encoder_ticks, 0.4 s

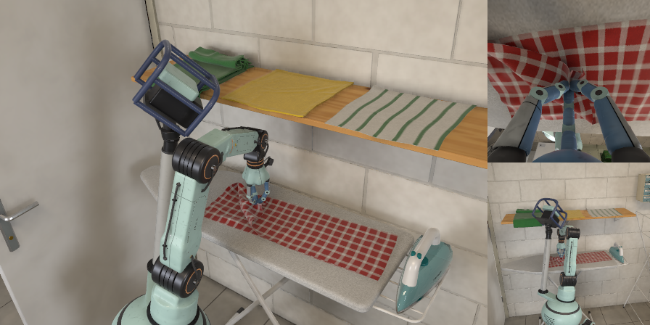R joints -53 -2 107 -9 66 130, 262 306 923, -2 4 -100, 27 -96 -4, 1, tips 0 -7 148, 8 5 148, -9 5 148. Torso joints 72. Camera 116 -1027 1866, 7 86 -50, 99 -12 -7
1447,2030,3263,1945,2796,3530,1,0,-7,148,8,5,148,-9,5,148,72

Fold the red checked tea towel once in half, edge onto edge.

1468,1999,3262,2014,2805,3472,53,0,29,120,-33,-19,105,32,-18,106,72
